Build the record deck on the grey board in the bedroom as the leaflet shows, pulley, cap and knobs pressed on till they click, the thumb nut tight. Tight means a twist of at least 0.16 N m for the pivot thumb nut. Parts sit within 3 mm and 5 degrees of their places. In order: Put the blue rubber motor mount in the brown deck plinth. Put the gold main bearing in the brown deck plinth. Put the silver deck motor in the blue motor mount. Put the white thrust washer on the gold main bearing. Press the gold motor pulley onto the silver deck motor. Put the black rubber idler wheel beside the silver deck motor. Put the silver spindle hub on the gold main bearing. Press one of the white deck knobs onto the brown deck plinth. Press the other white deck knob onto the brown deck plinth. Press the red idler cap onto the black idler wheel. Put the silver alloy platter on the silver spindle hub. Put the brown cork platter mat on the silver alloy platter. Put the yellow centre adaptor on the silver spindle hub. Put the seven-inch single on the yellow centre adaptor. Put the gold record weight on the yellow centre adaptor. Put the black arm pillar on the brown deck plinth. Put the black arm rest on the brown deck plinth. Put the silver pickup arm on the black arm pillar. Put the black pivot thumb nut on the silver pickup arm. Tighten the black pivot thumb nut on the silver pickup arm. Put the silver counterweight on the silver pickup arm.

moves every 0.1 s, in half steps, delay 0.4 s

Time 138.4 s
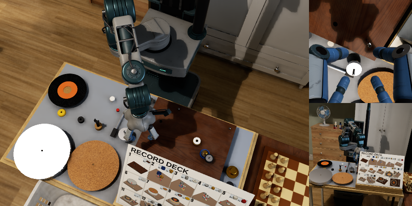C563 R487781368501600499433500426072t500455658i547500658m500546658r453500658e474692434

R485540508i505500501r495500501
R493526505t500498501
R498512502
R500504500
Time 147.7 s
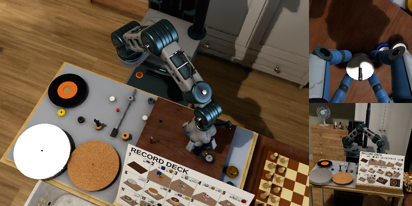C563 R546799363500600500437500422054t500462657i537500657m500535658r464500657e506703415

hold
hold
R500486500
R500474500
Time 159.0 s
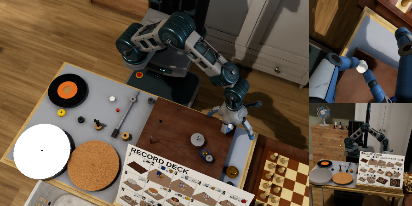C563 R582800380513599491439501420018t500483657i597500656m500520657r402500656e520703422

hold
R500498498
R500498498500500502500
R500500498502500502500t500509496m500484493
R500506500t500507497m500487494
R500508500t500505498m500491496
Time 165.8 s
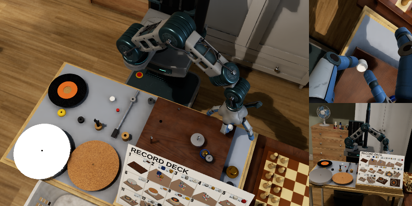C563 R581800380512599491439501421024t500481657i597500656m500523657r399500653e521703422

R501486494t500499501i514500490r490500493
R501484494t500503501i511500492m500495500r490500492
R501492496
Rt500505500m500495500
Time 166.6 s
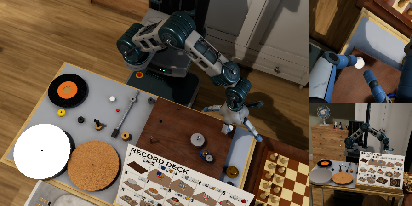C563 R582798378513599491439501421025t500477658i623500639m500522657r378500639e520702422

Rt500506500m500495500
Rt500506500m500495500
Rt500506500m500495500
Rt500506500m500495500
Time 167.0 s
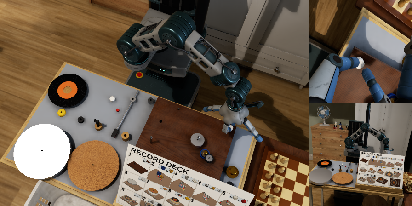C563 R582798378513599491439501420013t500484658i624500638m500517658r377500638e520702421

Rm500495500
Rt500502499m500498499
Rt500505497i499500501m500492496r501500502
Rt500508495i496500503m500488493r504500504
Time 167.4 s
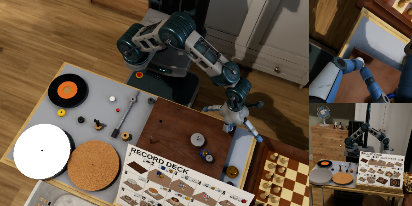C563 R582798378513599491439501420000t500492658i624500638m500511658r377500638e520702421

Rt500511493i493500506m500483490r507500506
Rt500511494
R500502500i493500505m500484491r507500505
R500510500i493500505r507500505
R500516502i493500505r507500505
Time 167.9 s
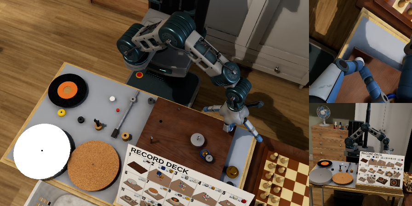C563 R582798378513599491439501420000t500494658i623500639m500509658r377500639e520702421

R502518502i493500505r507500505
R502518500t500508496i493500505m500488493r507500505
Rt500505498i493500504m500491496r506500504
R500518500i498500501r502500501
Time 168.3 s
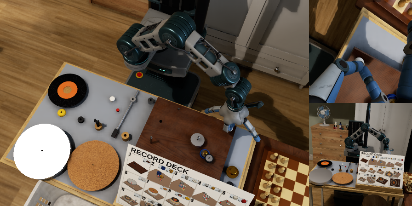C563 R582799378513599491439501421000t500495657i615500645m500508657r386500646e521702421

R500518500i501500499r498500498
Ri504500498m500490495r496500497
R500510500i504500498r496500497
R500496500i503500498r497500498
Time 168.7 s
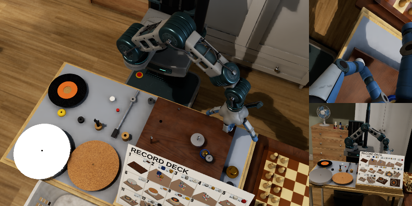C563 R582799379513599491439501421000t500496657i608500650m500509658r392500651e521703421

R502488500
Rt500505497m500489495
Rt500506496i499500501m500488494r501500501
Rt500507496i497500502m500487493r503500502
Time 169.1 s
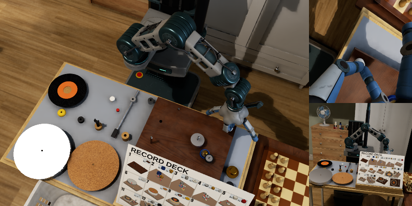C563 R582799379513599491439501421000t500496657i609500650m500510658r391500650e521703421

Rt500508495i496500503r504500503
Rt500506496i496500502r504500502
Rt500490504i495500503m500505502r505500503
Rt500456509i492500504m500537508r508500504
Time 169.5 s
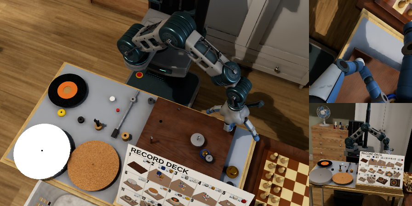C563 R582798379513599491439501420000t500495658i610500649m500509658r390500649e521702422

Rt500426504i489500505m500565505r510500505
Rt500429498i489500505m500569501r510500505
Rm500550495
Rt500477493m500534492r504500502
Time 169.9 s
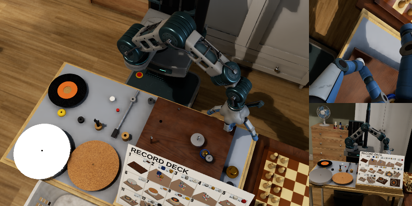C563 R582798379513599491439501420000t500490659i605500652m500510658r395500652e521702422

hold
hold
R491474507t500506499i491500500m500495498r509500500
R477454515t500511500i488500500m500489500r512500500
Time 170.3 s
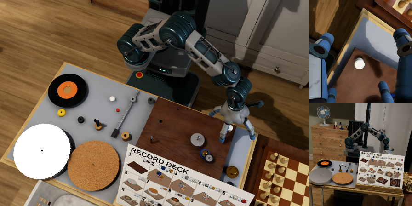C563 R582798379513599491439501420146t500415661i594500657m500579662r405500657e521702422

R449460530500500502500t500511500i489500500m500489500r511500500
R422484545501500504500t500511499i489500499m500489499r510500499
R409498555504500503500t500511500i489500500m500490500r511500500
R404504560504500503500t500511500i489500500m500489500r511500500
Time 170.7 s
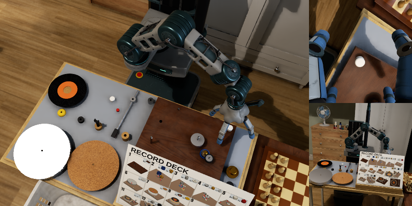C563 R581794379513599491439501420159t500411658i590500658m500589658r410500658e520701422

R408504561503500505500t500512500i488500500m500489500r512500500
R412502559503500505500t500511500i488500500m500489500r511500500
R411504555503500505500t500511500i489500500m500489500r511500500
R405504550503500505500t500512500i488500500m500489500r511500500
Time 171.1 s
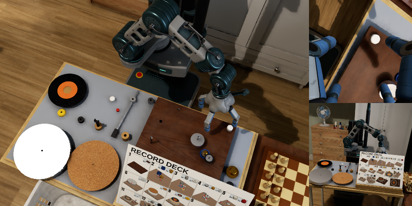C563 R567791388511599491439500421134t500424657i577500658m500577658r422500658e507694430

R402504545505500505500t500512500i488500500m500489500r511500500
R400504541t500512500i488500500m500489500r511500500
R401506537503500505500t500512500i488500500m500488500r512500500
R401506535503500505500t500512500i488500500m500488500r512500500
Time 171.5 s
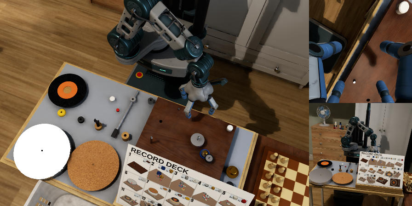C563 R548792400509599493439500421108t500438658i564500658m500565658r435500658e492689441

R398506529503500505500t500513500i488500500m500488500r512500500
R393504522503500505500t500513500i487500500m500487500r513500500
R392504516503500505500t500513500i487500500m500487500r513500500
R393504512t500506500i487500500m500487500r513500500e474502553
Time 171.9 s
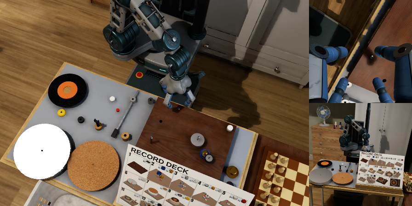C563 R524793410507600495439500420077t500454658i549500658m500550658r449500658e479686452

R393508510503500505500t500505500i494500500m500494500r508500500e485504546
R395508510503500505500i495500500m500494500r506500500
R398506504t500504499i496500499m500496499r504500499
R396504502501502504500t500501500i498500500
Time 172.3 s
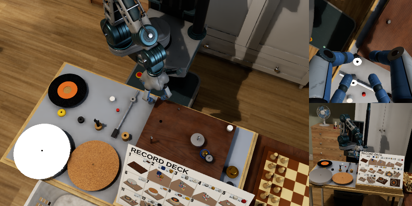C563 R502794415504600497440500420047t500470658i535500658m500536658r463500658e468685463

R398506504503502505500r502500500
R407512502503500505500t500499500m500499500r501500500
R423522500
R441530505
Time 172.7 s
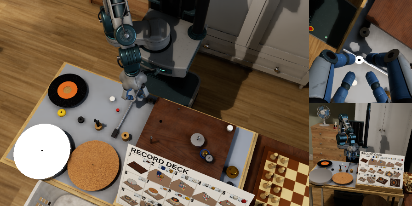C563 R479795416503600498440500420036t500474657i528500658m500529658r471500658e464685472

R461534504
R477532503
R488524500
R492514501
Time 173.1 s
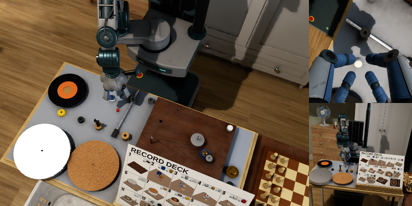C563 R461799417501600500440501420036t500473657i528500658m500527657r472500657e462685471

hold
hold
hold
R500518500
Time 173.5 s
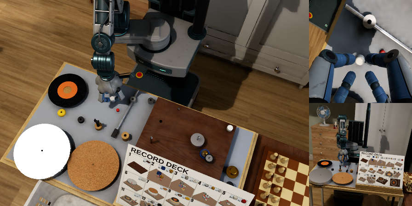C563 R456804418501600500440501420036t500473657i528500658m500527657r472500657e460687467

R500536502
R498540500
R498532500
R500518500
R500506500
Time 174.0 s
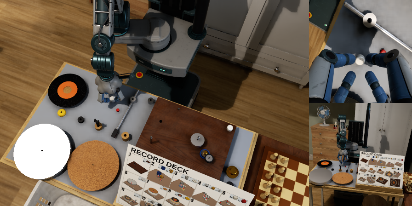C563 R456806418500600500440500420036t500473657i528500658m500527657r472500657e460687465

hold
Rt500506500i493500500m500494500r506500500
Rt500512500i488500500m500488500r512500500
Rt500507500i493500500m500494500r507500500
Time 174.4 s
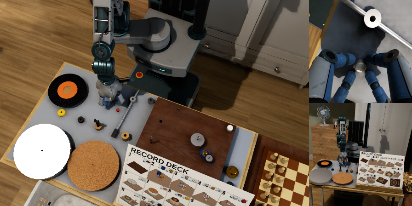C563 R456813418501600500440500420036t500473657i528500658m500527657r472500657e460689459

Rt500505498i492500497m500492497r508500497
Rt500509495i484500492m500484492r514500493
Rt500515491i476500486m500476486r522500487
Rr522500488
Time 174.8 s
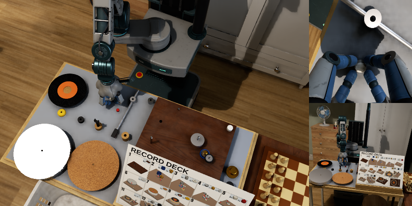C563 R456813418500600500440500420022t500480658i521500658m500521658r479500658e460689459

hold
Rt500508496i485500492m500484492r514500493
hold
hold
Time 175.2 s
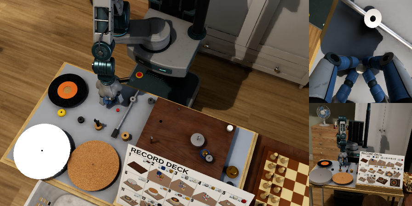C563 R455813418500600500440500420018t500482656i518500657m500519657r482500656e460689459

R506472499
R517446495
R546446479t500509496i483500491m500483491r515500492
R575462463t500511495i481500490m500481490r517500491
R592474454t500512494i479500488m500479488r520500489
R596480454t500513493i478500487m500478487r521500488
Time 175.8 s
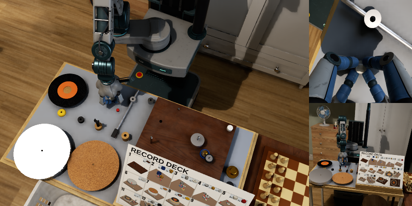C563 R456813418500600500440500420018t500482656i519500657m500519657r482500656e460688461

R598484455
R598486455
R598488455500500500500e535512457
R596488458
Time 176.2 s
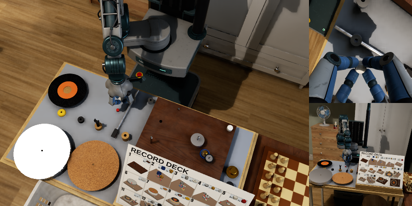C563 R470802411500600500440500420018t500482656i519500657m500519657r482500656e464686463

R600488471
R604486482
R599488501
R590490518
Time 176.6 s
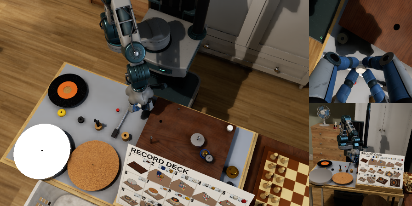C563 R490799401500600500439500420018t500482656i518500657m500519657r482500656e471687453

R579496522
R567502523
R550512514
R534518503t500510496i481500490m500481490r517500491
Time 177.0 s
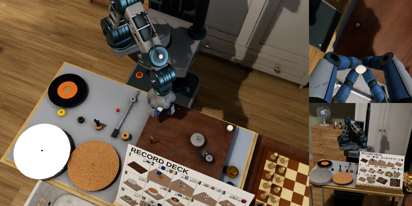C563 R512796397500600500439500421018t500482656i518500657m500519657r482500656e479689446

R521518497t500508497i485500492m500484492r514500493
R510512500
R504504501
hold
